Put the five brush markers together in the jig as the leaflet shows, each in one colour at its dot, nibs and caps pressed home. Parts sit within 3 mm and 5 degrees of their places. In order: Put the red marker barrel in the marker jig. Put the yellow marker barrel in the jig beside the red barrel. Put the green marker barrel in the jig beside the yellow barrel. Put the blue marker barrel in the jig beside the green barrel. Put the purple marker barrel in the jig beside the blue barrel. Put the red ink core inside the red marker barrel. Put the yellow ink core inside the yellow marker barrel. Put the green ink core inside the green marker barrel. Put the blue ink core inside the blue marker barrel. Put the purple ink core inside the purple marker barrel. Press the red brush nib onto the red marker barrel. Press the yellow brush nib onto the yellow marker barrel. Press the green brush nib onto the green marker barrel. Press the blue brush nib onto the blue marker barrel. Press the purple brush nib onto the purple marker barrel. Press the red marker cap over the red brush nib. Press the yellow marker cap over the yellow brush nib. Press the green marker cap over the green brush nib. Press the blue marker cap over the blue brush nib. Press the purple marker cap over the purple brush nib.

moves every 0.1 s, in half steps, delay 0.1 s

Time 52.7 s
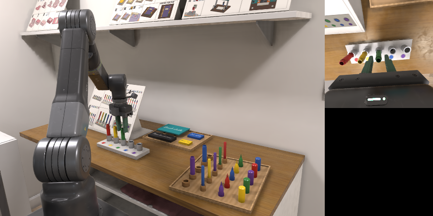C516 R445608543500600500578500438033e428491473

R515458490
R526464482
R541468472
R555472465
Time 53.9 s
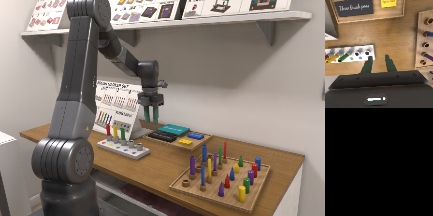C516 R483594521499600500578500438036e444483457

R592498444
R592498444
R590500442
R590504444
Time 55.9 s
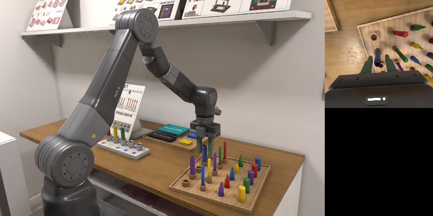C516 R534618492500600499578500438036e477495458

hold
hold
R498498499
R498498501
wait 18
R496498501500500500494
R493498502
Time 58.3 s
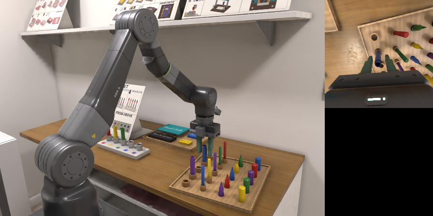C516 R534618492500600499578500438036e477495458

hold
R498500499500500500494
hold
R499498498500500500494
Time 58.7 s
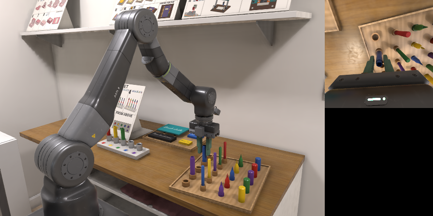C516 R533618493500600499578500438026e476495458

hold
R498498499502500499494
hold
R498500499500500500494
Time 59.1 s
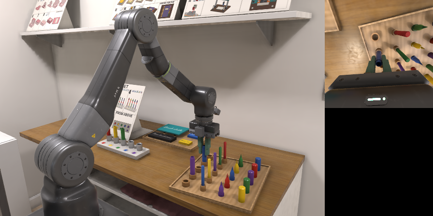C516 R533618492500600500578500438017e476495458

hold
hold
R498492499
R498482499
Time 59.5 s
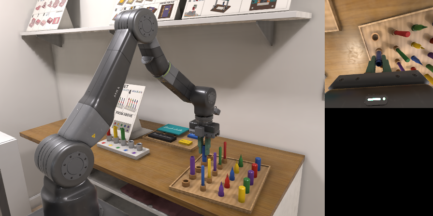C516 R533618493500600500578500438017e476495458

R498468499
R494458498
R489452501
R486450507
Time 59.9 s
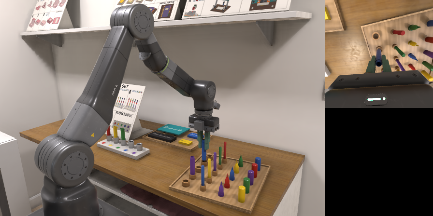C516 R533611493500600500578500438017e474492456

R477454515
R466460520
R451464526
R438470531
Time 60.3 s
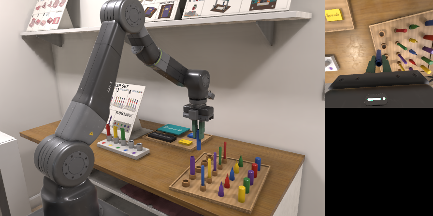C516 R527601496500600500578500438017e467488453

R425476538
R416484543
R410490548
R408496550
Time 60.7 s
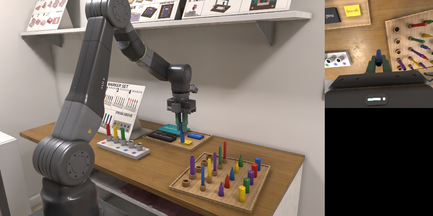C516 R510597505500600499578499438017e458484453

R408498550
R409500546
R409500544
R411498544
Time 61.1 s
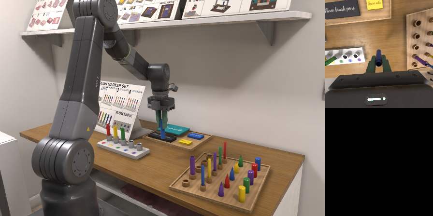C516 R490597516500600499578499438017e448483456

R411496546
R412498549
R418502544
R425506538
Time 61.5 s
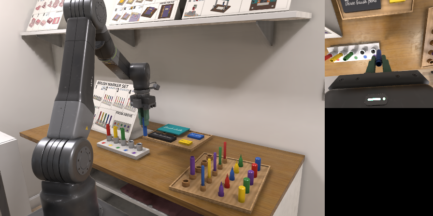C516 R470597527501600499578499438017e440483459

R440510531
R450514526
R462518519
R474522512
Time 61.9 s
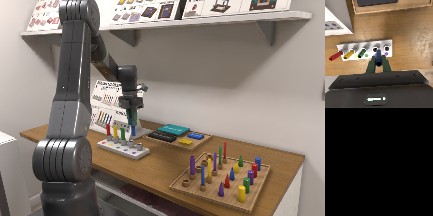C516 R457600534500600499578499438017e434485464

R486520505
R494518498
R499510498
hold
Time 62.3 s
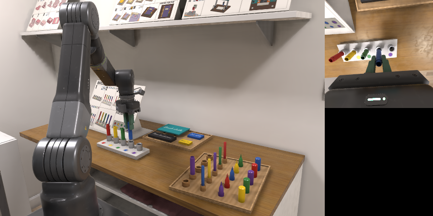C516 R455604535500600499578500438017e432487467

hold
hold
hold
R501498496
hold
R501498496
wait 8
R501500498
R501504498
R501508496
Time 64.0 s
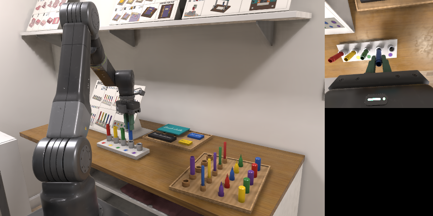C516 R455605535500600500578500438017e433487467

R499510496
R499510498
R500510500
R501510498
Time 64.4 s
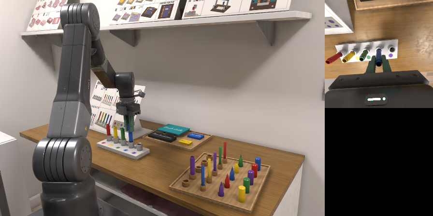C516 R455607535500600500578500438017e433488469

R501508496
R501496498
hold
hold
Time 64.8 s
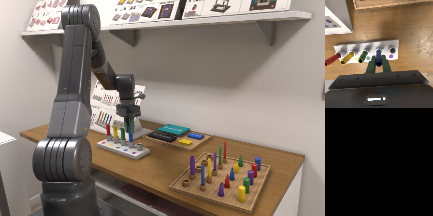C516 R455608535500600500578500438017e433489469

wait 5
R499500496
R499502496
R499504498
R499508498
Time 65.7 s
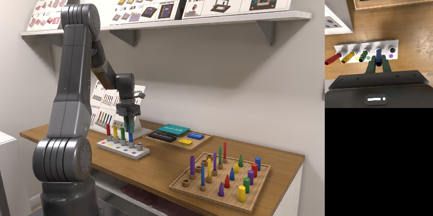C516 R455608535500600500578500438017e433489469

R499508498
R499508498
R499506498
R499508498
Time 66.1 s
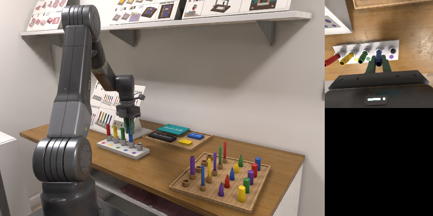C516 R455610535501600500578499438017e433489470

R501508496
R501508496
R499506496
R499506498
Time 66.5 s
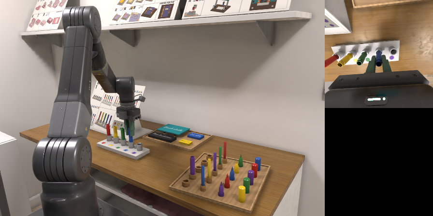C516 R455612535500600500578500438017e433490471

R499506498
R499504496
R499502496
R499502496
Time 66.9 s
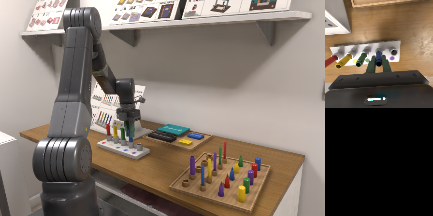C516 R455614535500600500578500438017e433491472

R499504498
R499504498
R499504498
hold
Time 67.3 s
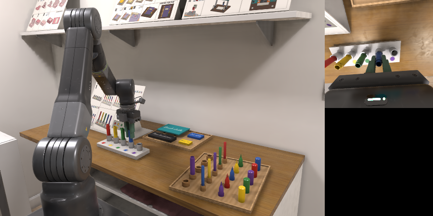C516 R455615535501600500578499438017e433491473

R501504496
hold
R501498498
R499498498
hold
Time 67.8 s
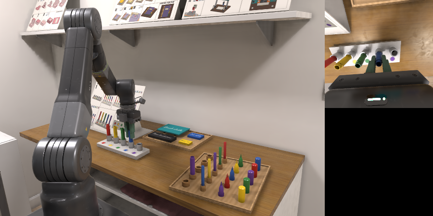C516 R455615535500600500578500438017e433491473

hold
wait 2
R499498496500500500516
hold
hold
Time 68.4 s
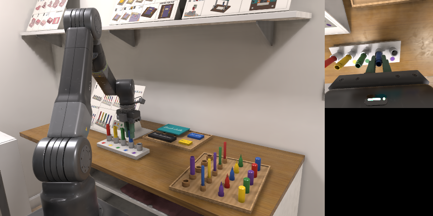C516 R455615535501600500578499438017e433491473

R501498496499500502500
hold
R501500498
hold
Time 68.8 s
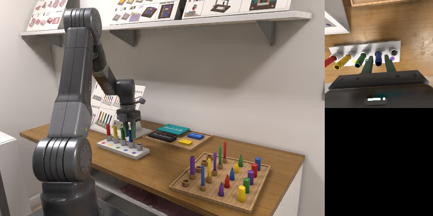C516 R455615535500600500578500438033e433491473

hold
hold
R501488498
R501478496
R501464496
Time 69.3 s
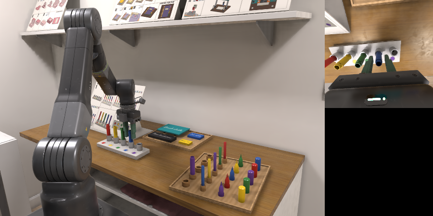C516 R455614535500600499578500438033e433491473

R502454494
R504452493
R506456491
R514460485
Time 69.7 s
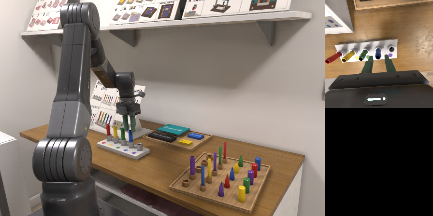C516 R455605534500600500578500438033e433487467

R523464475
R538468460
R549474449500500500503
R560480438
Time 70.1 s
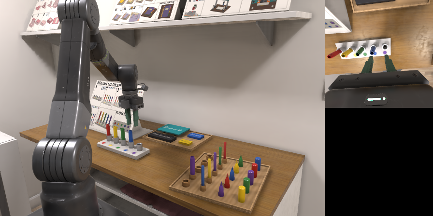C516 R460597530500600500578500438033e435483460

R566486431
R570492424
R573496420
R576498419
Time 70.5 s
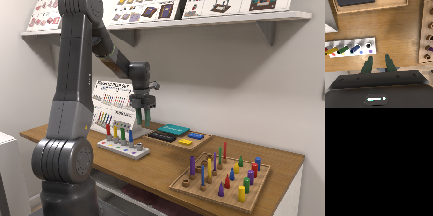C516 R475594515500600500578500438036e440479451

R576500419
R573498420
R571494420
R571496420
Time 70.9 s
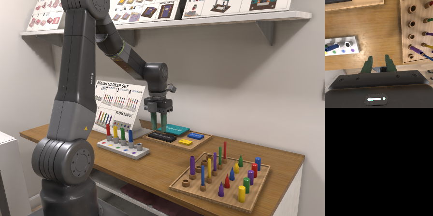C516 R491594498499600500578501438036e445477443

R571500420
R568508423
R564516430
R555526442
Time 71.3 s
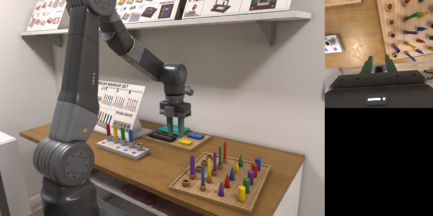C516 R507595480499600500578501438036e451476437

R546532454
R532536465
R523540475
R512548485
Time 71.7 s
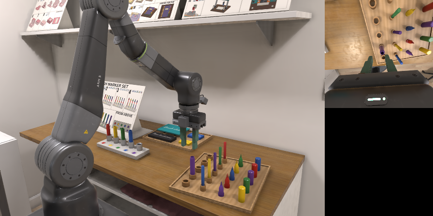C516 R517601470499600500578500438036e459479438

R504552493
R501552498
R500548500
R498536499
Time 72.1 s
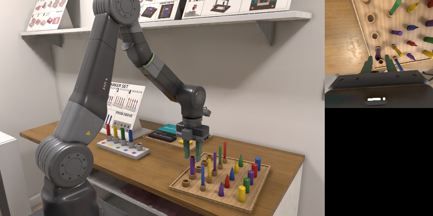C516 R520613468500600500578500438036e466483443

R496522499
R496510499
hold
hold
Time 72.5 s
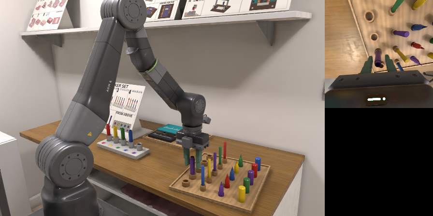C516 R519619468500600500578500438036e469485446

hold
hold
hold
R498498501
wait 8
R496500499500500500494
hold
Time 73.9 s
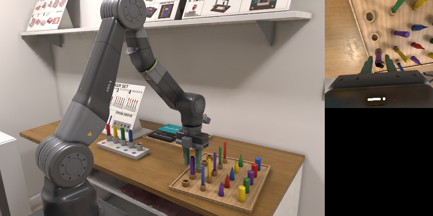C516 R519619468500600500578500438036e469485446

hold
hold
R498498499500500500494
hold
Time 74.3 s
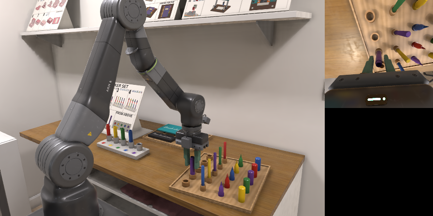C516 R519619468500600500578500438030e469485446

R498500499500500500494
hold
R498498499500500500494
hold
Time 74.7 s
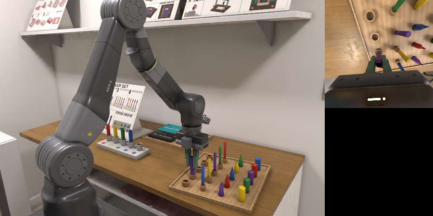C516 R519619469500600499578500438018e469486446

R499498498501500498494
hold
hold
R498490499
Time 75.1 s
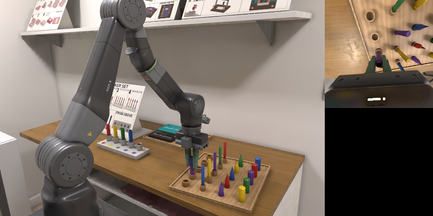C516 R519619468500600500578500438017e469485446

R498480499
R498466499
R496458501
R492452506
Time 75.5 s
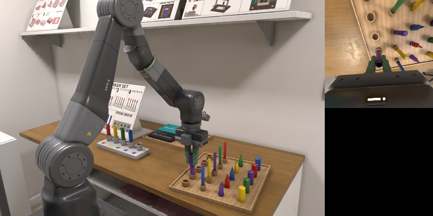C516 R519615468500600500578499438017e467484444

R489450511
R482452520
R471458531
R459464543
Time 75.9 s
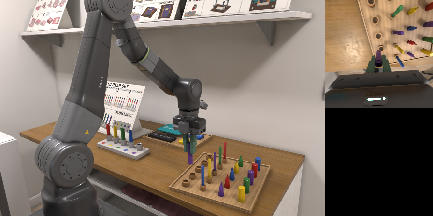C516 R517604471501600500578499438017e460480440

R449470550
R441478558
R432484567
R431490572
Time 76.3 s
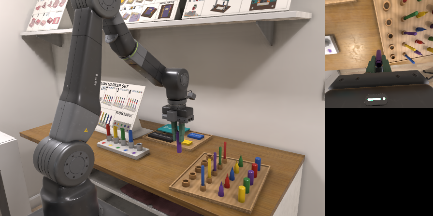C516 R506598482501600499578499438017e452477440

R430496576
R429500578
R429500578
R427500578
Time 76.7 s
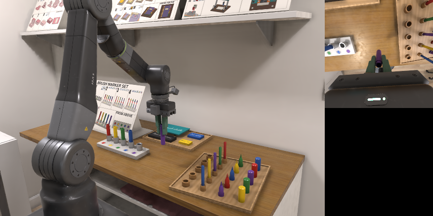C516 R490597499501600499578499438017e445478445

R428500576
R435502571
R443506563501500502500
R452510553
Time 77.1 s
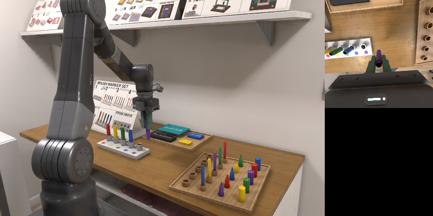C516 R475597516501600499578499438017e440480453

R461514543
R471518530
R481522518
R489522509
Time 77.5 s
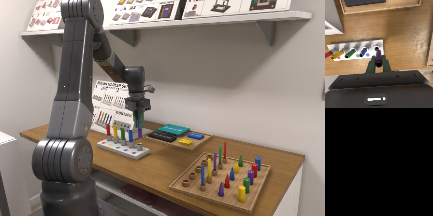C516 R466600526500600499578499438017e437484460

R497518503
R501510498
hold
hold
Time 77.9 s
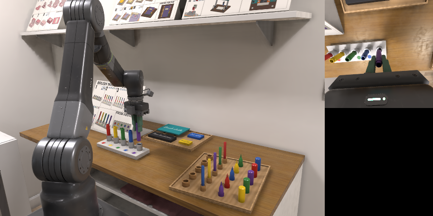C516 R465604528500600499578500438017e437485464

hold
hold
hold
R501498496
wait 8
R501500496
R500504494
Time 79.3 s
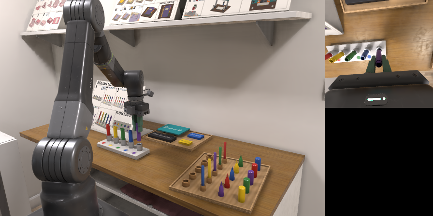C516 R465604528500600500578500438017e437485463

R500508494
R499508496
R501508498
R501508498
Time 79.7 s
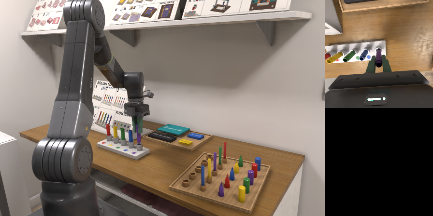C516 R465606527500600500578500438017e437486464

R501508496
R501506496
R501504498
hold
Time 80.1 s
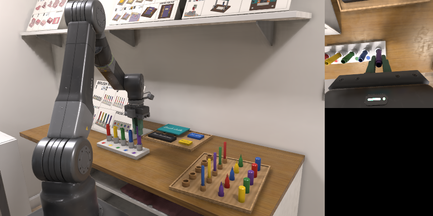C516 R465608527500600500578500438017e438486465

R499500498
R499502498
R501502498
R501502498
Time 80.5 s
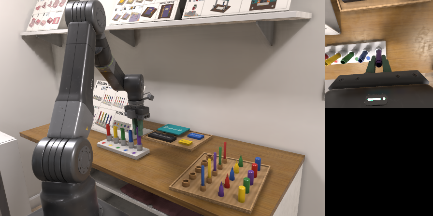C516 R465609527500600500578500438017e438487466

R501504498
R501506498
R501508498
R501508498
